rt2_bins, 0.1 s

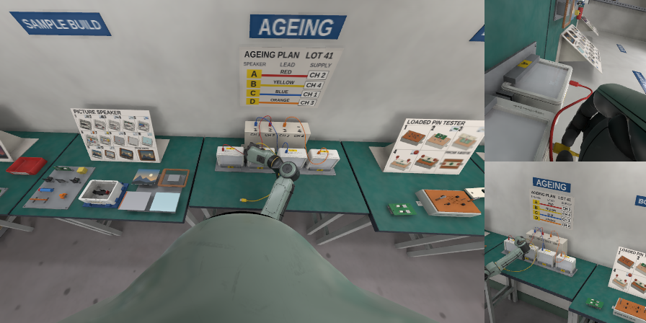R 656 -75 916, 92 1 -39, 3 99 11, 0, tips 22 41 128, 25 67 131, 8 53 79, -14 51 70. Base. Camera 103 -2 1575, 58 -1 -81, -2 -100 0

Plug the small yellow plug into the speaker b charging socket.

0 128 128 128 128 128 128 255 128 128 128 128 128 128 128 128 127 128 128 128 128 128 128
